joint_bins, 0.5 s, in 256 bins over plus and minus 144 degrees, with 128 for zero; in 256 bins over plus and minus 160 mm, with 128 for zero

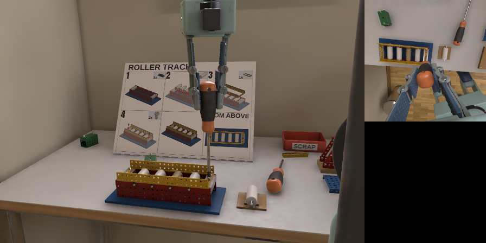R joints -15 0 0 109 0 70 21, 394 98 226, 0 1 -100, -11 -99 -1, 31. Torso joints 256. Base. Camera -208 274 347, 95 -19 -26, -21 -98 -3

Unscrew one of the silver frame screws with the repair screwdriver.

128 128 129 128 128 129 73 40 128 128 128 128
